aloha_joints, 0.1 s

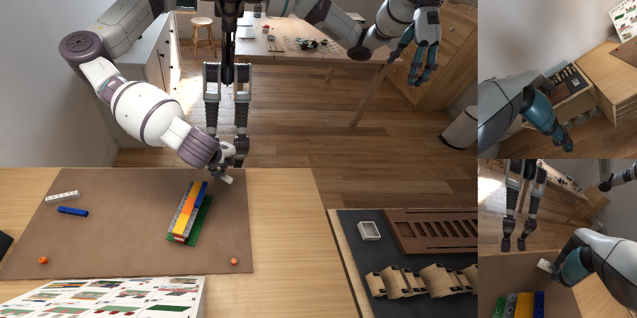R joints 87 31 -88 83 113 -82 -93, 632 -45 109, 0 -1 -100, -77 64 -1, 2, tips 21 42 153, 24 73 155, 9 55 82. L joints 9 60 45 127 71 -100 14, 454 545 413, 0 0 -100, -100 0 0, 119, tips 21 13 152, 30 -130 154, 6 -130 154. Torso joints 530. Base. Camera 1140 -51 748, -66 9 -74, 6 100 6
[0.151, 1.040, 0.783, 2.217, 1.238, -1.751, 0.241, 1.00, 0.021, 0.013, 0.152, 0.030, -0.130, 0.154, 0.006, -0.130, 0.154, 1.522, 0.539, -1.533, 1.445, 1.964, -1.422, -1.630, 0.02, 0.021, 0.042, 0.153, 0.024, 0.073, 0.155, 0.009, 0.055, 0.082, 0.530, 0.000, 0.000, 0.000]

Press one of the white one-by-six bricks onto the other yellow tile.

[0.151, 1.040, 0.781, 2.217, 1.237, -1.751, 0.241, 1.00, 0.021, 0.013, 0.152, 0.030, -0.130, 0.154, 0.006, -0.130, 0.154, 1.548, 0.587, -1.493, 1.426, 1.994, -1.359, -1.480, 0.00, 0.022, 0.048, 0.152, 0.025, 0.067, 0.153, 0.009, 0.055, 0.082, 0.530, 0.000, 0.000, 0.000]
